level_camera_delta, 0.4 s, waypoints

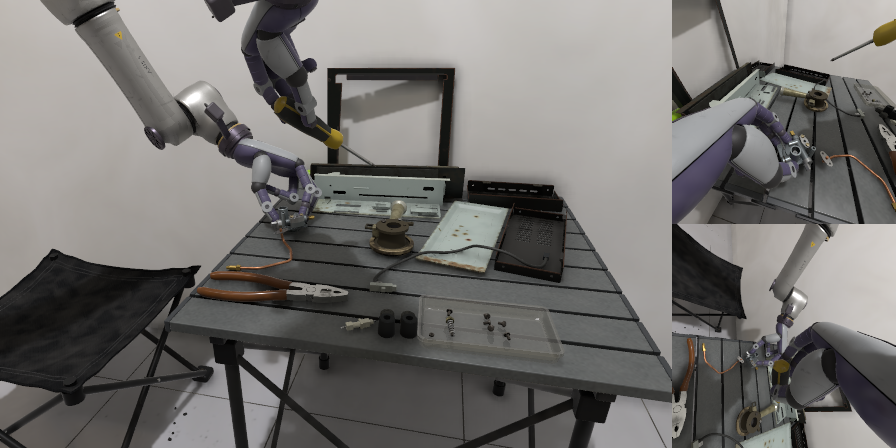R -48 102 570, 31 92 24, -56 -2 83, 24, tips 15 30 137, 25 75 138, 6 68 138, -11 29 80. L -82 297 709, 19 78 -60, -95 0 -31, 30, tips 17 -29 136, 24 -74 137, 6 -79 138, -11 -28 70. Camera 320, 0 40 91, 100 1 0

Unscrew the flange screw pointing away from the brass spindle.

R502496500496530503485t500503499i500500500m500497499r500500501 L499505498500500500485t496480494i500505499m500517494r500500500
